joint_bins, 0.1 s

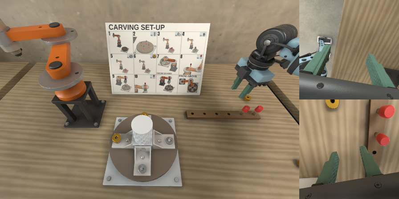R joints 123 51 -95 82 -87 88 -69, 578 -362 84, -3 0 -100, -99 -17 3, 40. L joints 106 113 -56 132 -72 101 -68, 261 480 207, 1 1 -100, 100 -2 1, 68. Torso joints 352. Base. Head 0 50. Camera 210 0 469, 64 0 -77, 0 -100 0

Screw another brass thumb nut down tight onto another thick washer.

125 129 128 115 127 125 86 94 128 128 127 128 128 127 128 157 129 128 128 128 128 128
